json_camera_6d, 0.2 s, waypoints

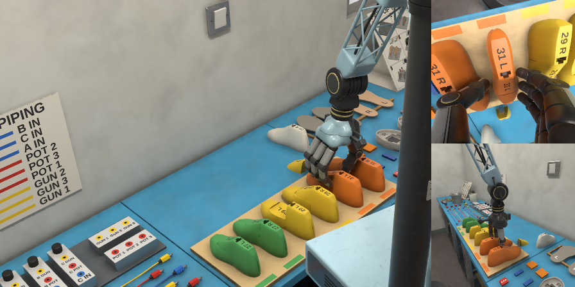R 331 80 1705, -3 87 49, -91 19 -37, 59, tips 0 -40 176, 30 34 178, 0 42 178, -30 44 178. Camera 1067, -9 -85 -53
{"arm": {"position": [0.331, 0.080, 1.705], "rotation": [0.416, 0.458, -0.786, -0.909, 0.185, -0.373], "gripper": 0.059, "thumb": [0.000, -0.040, 0.176], "index": [0.030, 0.034, 0.178], "middle": [0.000, 0.042, 0.178], "ring": [-0.030, 0.044, 0.178]}}

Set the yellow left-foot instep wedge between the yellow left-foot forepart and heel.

{"arm": {"position": [0.330, 0.079, 1.704], "rotation": [0.416, 0.458, -0.786, -0.909, 0.185, -0.373], "gripper": 0.058, "thumb": [0.000, -0.039, 0.176], "index": [0.030, 0.034, 0.178], "middle": [0.000, 0.043, 0.178], "ring": [-0.030, 0.044, 0.178]}}
